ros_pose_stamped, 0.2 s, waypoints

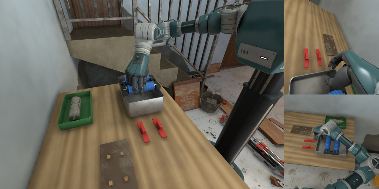R 520 -73 138, -1 1 -100, 61 79 0, 29, tips 15 25 124, 23 68 125, 6 69 125, -10 40 66, -21 39 60. Camera 646 363 432, -23 -79 -57, -96 29 -1
pose: {position: {x: 0.5201, y: -0.0729, z: 0.1385}, orientation: {x: -0.321, y: -0.947, z: -0.004, w: 0.009}}
gripper: {position: 0.0288}
thumb: {thumb_x: 0.0151, thumb_y: 0.0251, thumb_z: 0.1239}
index: {index_x: 0.0234, index_y: 0.0684, index_z: 0.1253}
middle: {middle_x: 0.0064, middle_y: 0.0694, middle_z: 0.1248}
ring: {ring_x: -0.0098, ring_y: 0.0404, ring_z: 0.0663}
little: {little_x: -0.0207, little_y: 0.0390, little_z: 0.0599}

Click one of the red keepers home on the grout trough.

pose: {position: {x: 0.5268, y: -0.0442, z: 0.1290}, orientation: {x: -0.394, y: -0.919, z: -0.006, w: 0.005}}
gripper: {position: 0.0299}
thumb: {thumb_x: 0.0153, thumb_y: 0.0239, thumb_z: 0.1237}
index: {index_x: 0.0233, index_y: 0.0688, index_z: 0.1252}
middle: {middle_x: 0.0064, middle_y: 0.0697, middle_z: 0.1247}
ring: {ring_x: -0.0098, ring_y: 0.0407, ring_z: 0.0660}
little: {little_x: -0.0204, little_y: 0.0390, little_z: 0.0599}
